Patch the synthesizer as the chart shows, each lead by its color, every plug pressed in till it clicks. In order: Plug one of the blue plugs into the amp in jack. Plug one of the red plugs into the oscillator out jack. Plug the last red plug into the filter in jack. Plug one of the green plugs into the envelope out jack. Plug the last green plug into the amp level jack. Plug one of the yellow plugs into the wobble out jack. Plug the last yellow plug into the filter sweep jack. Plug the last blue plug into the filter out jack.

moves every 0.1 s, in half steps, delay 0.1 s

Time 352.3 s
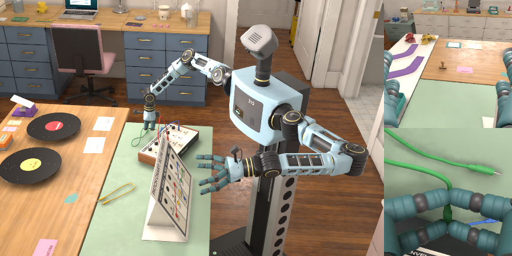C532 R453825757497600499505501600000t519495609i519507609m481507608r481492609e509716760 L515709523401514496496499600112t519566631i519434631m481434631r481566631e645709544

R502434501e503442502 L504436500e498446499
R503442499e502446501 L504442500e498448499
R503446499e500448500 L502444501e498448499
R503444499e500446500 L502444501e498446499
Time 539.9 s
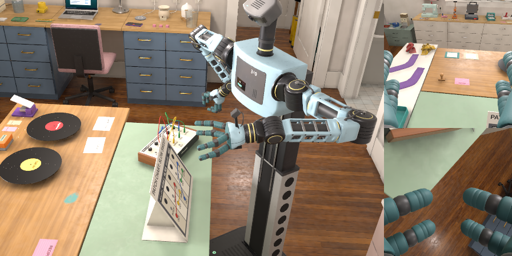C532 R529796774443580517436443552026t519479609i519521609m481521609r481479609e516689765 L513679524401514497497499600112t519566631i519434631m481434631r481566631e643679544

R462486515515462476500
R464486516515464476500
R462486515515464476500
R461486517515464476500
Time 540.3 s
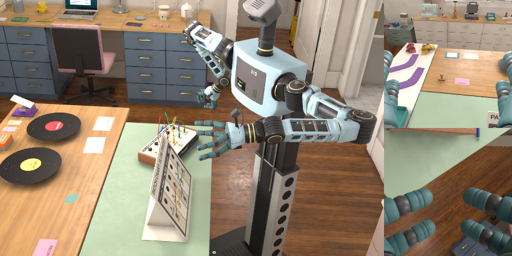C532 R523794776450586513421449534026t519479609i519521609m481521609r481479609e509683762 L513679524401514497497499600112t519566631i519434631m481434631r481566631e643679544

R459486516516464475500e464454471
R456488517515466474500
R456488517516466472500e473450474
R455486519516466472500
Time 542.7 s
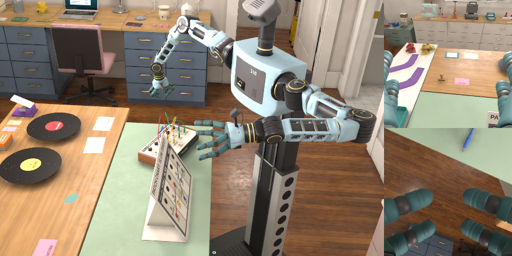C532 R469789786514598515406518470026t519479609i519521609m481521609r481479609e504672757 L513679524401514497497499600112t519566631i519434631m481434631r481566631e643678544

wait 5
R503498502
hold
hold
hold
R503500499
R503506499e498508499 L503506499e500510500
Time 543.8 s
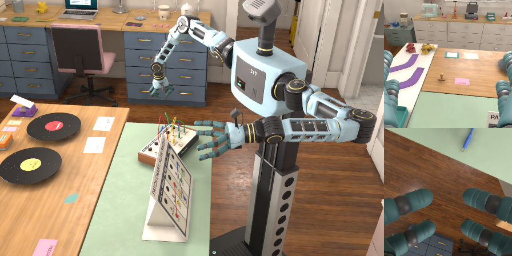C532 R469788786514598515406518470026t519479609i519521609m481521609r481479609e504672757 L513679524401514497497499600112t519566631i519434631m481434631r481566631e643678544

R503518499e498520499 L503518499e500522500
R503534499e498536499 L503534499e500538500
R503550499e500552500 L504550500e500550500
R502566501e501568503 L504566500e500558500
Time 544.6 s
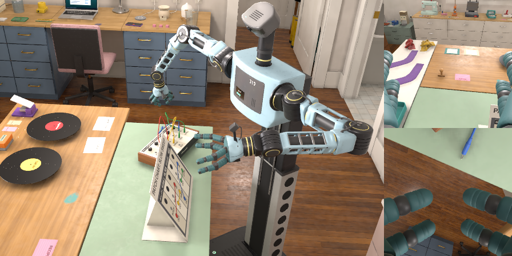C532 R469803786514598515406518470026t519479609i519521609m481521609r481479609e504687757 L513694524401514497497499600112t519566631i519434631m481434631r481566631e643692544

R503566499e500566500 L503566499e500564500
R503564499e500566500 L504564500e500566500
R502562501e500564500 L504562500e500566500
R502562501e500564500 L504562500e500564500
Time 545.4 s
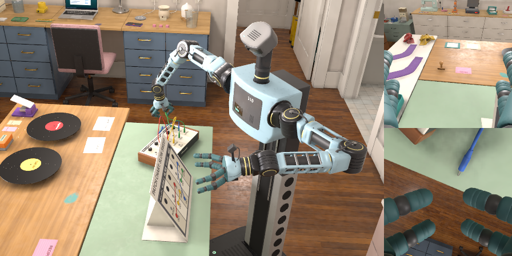C532 R469823786514598515406518470026t519479609i519521609m481521609r481479609e504706757 L513713524401514497497499600112t519566631i519434631m481434631r481566631e643711544

R502526501 L502528501
R502512501
L504506500
hold
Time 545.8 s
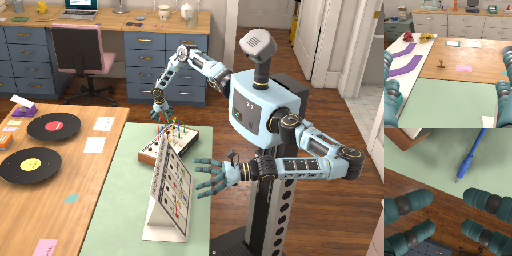C532 R469826786514598515406518470026t519479609i519521609m481521609r481479609e504710757 L513716524401514497497499600112t519566631i519434631m481434631r481566631e643716544

L504500500
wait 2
R501504498501500503500t500501500i500498499m500498499r500501499
R499510497499502506500t500502499i500495498m500495498r500504498
R497518498500502512500t500501500i500498499m500498499r500502500
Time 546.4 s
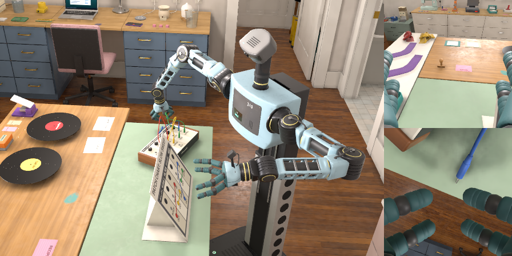C532 R469826786513598515406517470024t519480609i519520609m481520609r481480609e504710757 L513716524401514497497499600112t519566631i519434631m481434631r481566631e643716544

R495526497500504516500i500501500m500501500r500500501
R491530495500504521500i500502501m500502501
R491532495499504522500
R492532493500504521500
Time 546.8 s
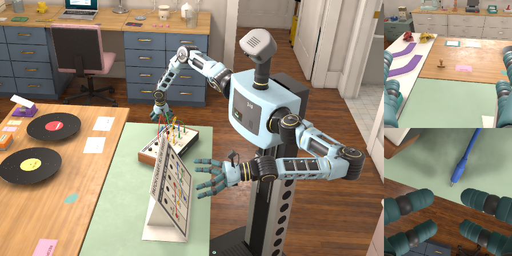C532 R467831785504599515404508472023t519480609i519520609m481519609r481481609e504712758 L513716524401514497497499600112t519566631i519434631m481434631r481566631e643716544

R496534495500504516500
R496534495
R498534499
R500530500
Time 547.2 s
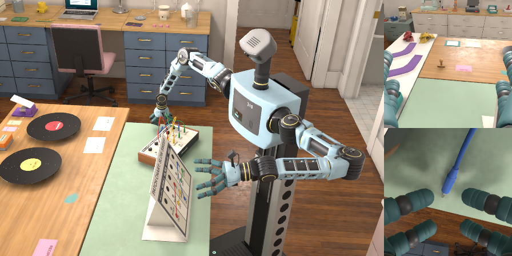C532 R466835785498599515404502474023t519480609i519520609m481520609r481480609e505716759 L513716524401514497497499600112t519566631i519434631m481434631r481566631e643716544

R502524501
R502516501
hold
hold
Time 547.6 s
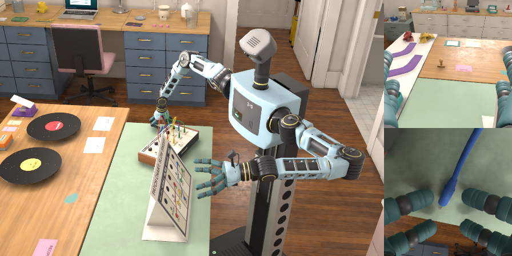C532 R466839785498599515403502474023t519480609i519520609m481520609r481480609e507720760 L513716524401514497497499600112t519566631i519434631m481434631r481566631e643716544

hold
hold
Rt500505501i500495501m500495500r500505500
hold
Rt500505500m500495500r500505500
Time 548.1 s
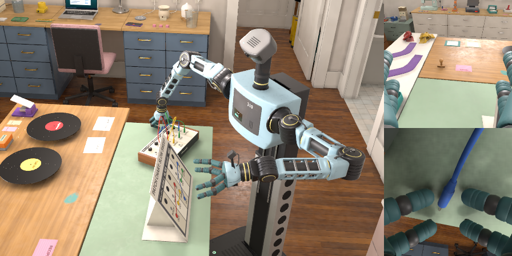C532 R466839785498599515403502474018t519483609i519517609m481518609r481483609e507720760 L513716524401514497497499600112t519566631i519434631m481434631r481566631e643716544

R502502501t500505500i500495500m500495500r500505500
Rt500505500i500495500m500495500r500505500
Rt500505500i500495500m500495500r500505500
Rt500499500i500500501m500495500r500505500
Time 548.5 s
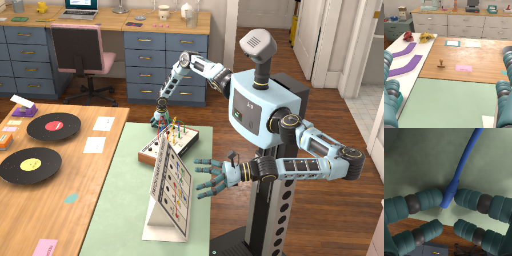C532 R466839785498599515404502474007t519489609i519512609m481512609r481488609e507720760 L513716524401514497497499600112t519566631i519434631m481434631r481566631e643716544

Ri500501500m500495500r500505500
Rm500495500r500505500
Rt500502500i500499500m500499499r500501499
Rt500503499i500496499m500498497r500502497
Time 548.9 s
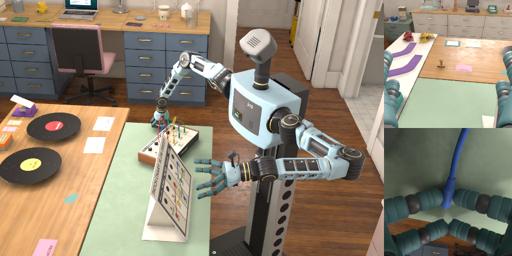C532 R466839785498599515403502474007t519488608i519512608m481507610r481493610e507720760 L513716524401514497497499600112t519566631i519434631m481434631r481566631e643716544

Rt500504498i500495498m500497496r500503496
R499500502
R493498501t500503499
R486498501499502502500
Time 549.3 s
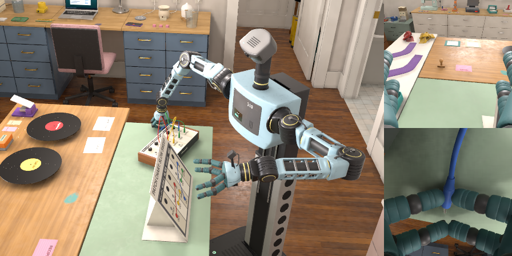C532 R466840785498599515403502474004t519490608i519510608m481506607r481494607e507720760 L513716524401514497497499600112t519566631i519434631m481434631r481566631e643716544

R477496501499504502500
R474498502500506500500
R470498504500508500500
R470498504502508501500
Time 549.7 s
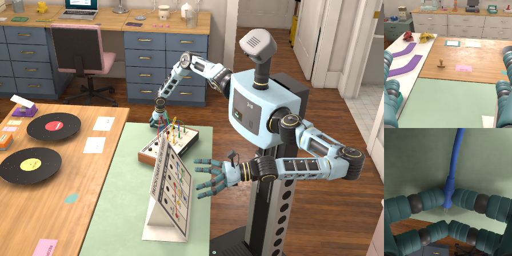C532 R462839785498599514403502476004t519490609i519511608m481506607r481494607e509724761 L513716524401514497497499600112t519566631i519434631m481434631r481566631e643716544

R470498504502508501500
R470498504501508503500
R470498504499508502500
R475500504
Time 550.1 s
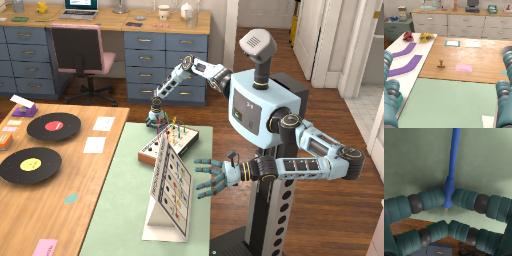C532 R458839785498599515402501480004t519490609i519511608m481506607r481494607e511730762 L513716524401514497497499600112t519566631i519434631m481434631r481566631e643716544

R482502504500504500500e514542499
R490502501
hold
hold
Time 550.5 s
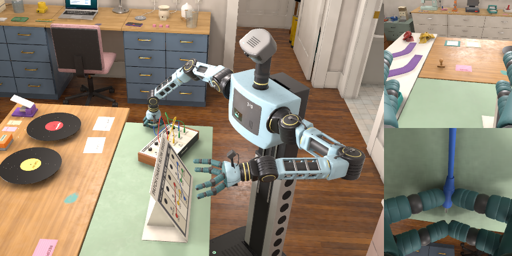C532 R454839786499599514402501482004t519490609i519511608m481506607r481494607e513735762 L513716524401514497497499600112t519566631i519434631m481434631r481566631e643716544

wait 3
Rt500501499i500498499m500499499r500502499
Rt500500501i500500501m500501500r500501500
Rt500498500i500502500m500502500r500498500
Rt500496500i500505500m500504500r500495500
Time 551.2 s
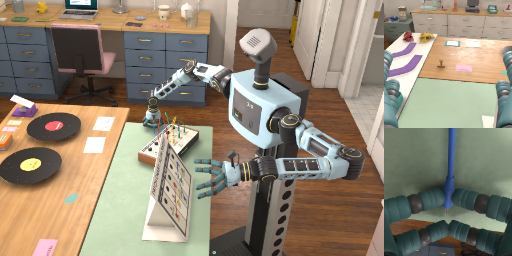C532 R454839786499599514402501482006t519489609i519511609m481508608r481493608e513735762 L513716524401514497497499600112t519566631i519434631m481434631r481566631e643716544

Rt500490499i500510499m500511500r500488500
Rt500489500i500511500m500510501r500489501
Rt500491500i500510500m500508501
Rt500494501i500507501
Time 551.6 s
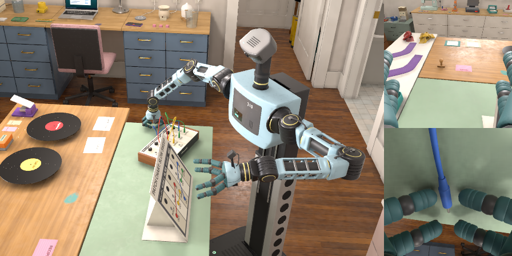C532 R454839786499599514402501482024t519480608i519520608m481517608r481483608e513735762 L513716524401514497497499600112t519566631i519434631m481434631r481566631e643716544

hold
Rt500499500i500500501m500499499r500500499
Rt500503499i500495499m500496498r500504498
Rr500503498
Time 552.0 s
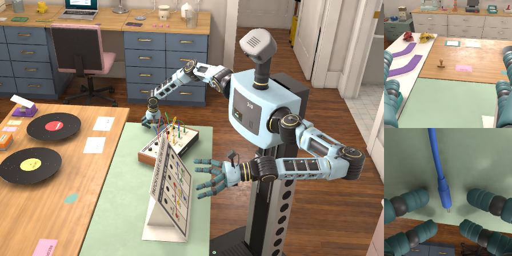C532 R454839786499599514402501482030t519477608i519523608m481518608r481482608e513735762 L513716524401514497497499600112t519566631i519434631m481434631r481566631e643716544

Rt500503499i500495498r500503498
Rt500503499i500496498m500498499r500503499
Rt500503499i500496499m500498499r500503499
R501498498t500502502i500499503m500503503r500497503
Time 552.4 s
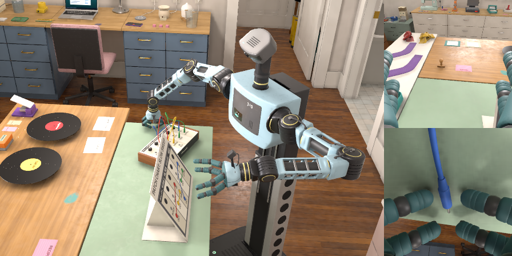C532 R454840786499599515402501482020t519481607i519517606m481515607r481486606e513735762 L513716524401514497497499600112t519566631i519434631m481434631r481566631e643716544

R504496493502498501500t500500501i500500501m500501501r500499501
R505494487503496502500t500499501i500502502m500503502r500497502
R508494482503494502500t500501501i500501501r500498501
R509492475503492502500t500501501
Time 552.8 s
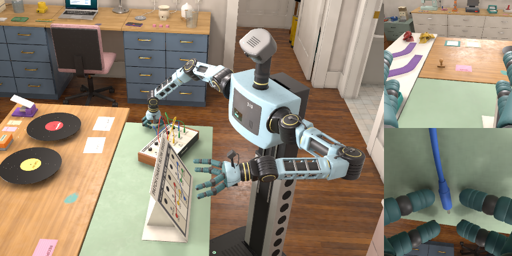C532 R455839784498599516402501481021t519481609i519518609m481517609r481483608e512733762 L513716524401514497497499600112t519566631i519434631m481434631r481566631e643716544

R511492472503490502500
R512494470504490500500
R513498468504490500500
R514502471504492500500
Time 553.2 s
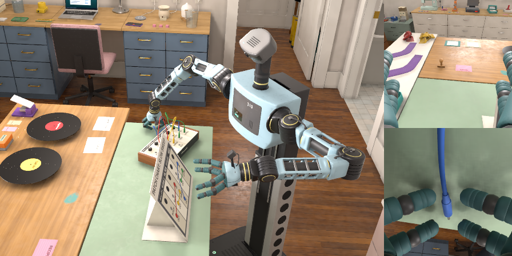C532 R456838780496598518403501476020t519482609i519518609m481518609r481483609e510727762 L513716524401514497497499600112t519566631i519434631m481434631r481566631e643716544

R512502475
R508500482502496501500
hold
R505500496500498500500
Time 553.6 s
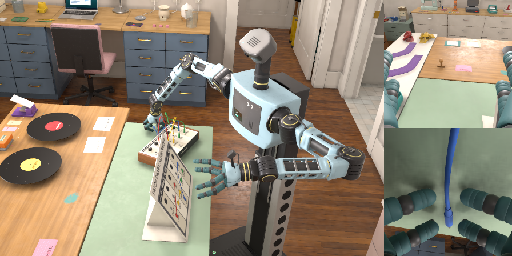C532 R457839777495598520404501473020t519482609i519518609m481518609r481483609e509725761 L513716524401514497497499600112t519566631i519434631m481434631r481566631e643716544

hold
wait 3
Rt500505500i500495500m500495500r500504500
hold
Rt500505500i500495500m500495500r500505500
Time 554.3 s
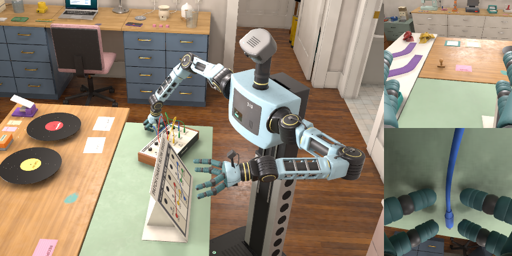C532 R457839777495598519404501473015t519485609i519516609m481516609r481484609e509725761 L513716524401514497497499600112t519566631i519434631m481434631r481566631e643716544

Rt500505500i500495500m500495500r500505500
Rt500505500i500495500m500495500r500505500
Rt500505500i500495500m500495500r500505500
Rt500505500i500495500m500495500r500505500
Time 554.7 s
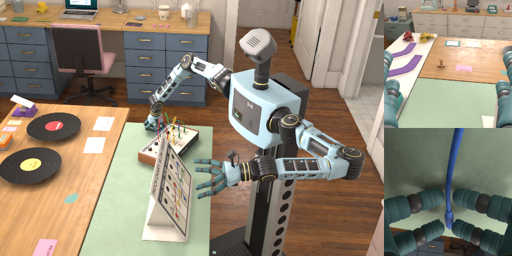C532 R457839777495598519404501473003t519491609i519510609m481510609r481490609e509725761 L513716524401514497497499600112t519566631i519434631m481434631r481566631e643716544

Rt500505500i500495500m500495500r500505501
Rt500501499i500499499m500495500r500505500
Rt500503498i500497498m500498499r500501499
Rt500505496i500494496m500495496r500504496
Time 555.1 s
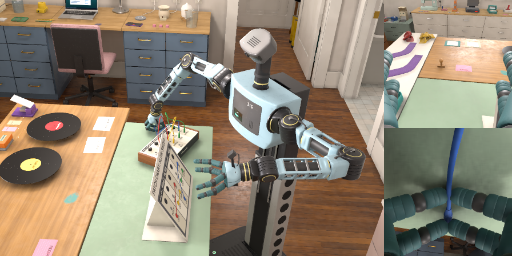C532 R457839777495598519404501473001t519492611i519510610m481507610r481493610e509725761 L513716524401514497497499600112t519566631i519434631m481434631r481566631e643716544

hold
hold
hold
hold
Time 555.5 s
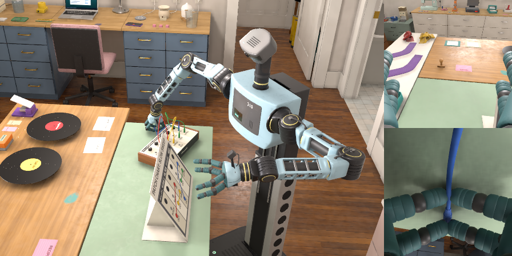C532 R457839777495598519404501473001t519493610i519509610m481506609r481493608e509725761 L513716524401514497497499600112t519566631i519434631m481434631r481566631e643716544

hold
Rt500502497i500496497m500499498r500501498
Rt500497499i500501499m500504500r500496500
Rt500494499i500504499m500508500r500493501
